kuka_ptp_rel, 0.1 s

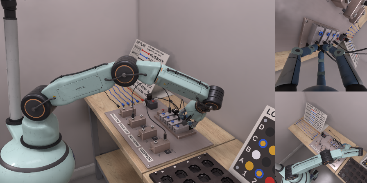R joints 41 56 51 42 91 -124, 529 -274 90, 15 66 -73, 22 70 68, 15, tips 0 -19 147, 12 6 150, -12 7 150. Torso joints 255. Camera -279 -1015 755, 53 73 -44, 81 -59 -2

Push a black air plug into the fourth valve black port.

PTP_REL {A1 0.10, A2 0.82, A3 -1.08, A4 0.35, A5 0.95, A6 0.10}
GRIP(0.5)
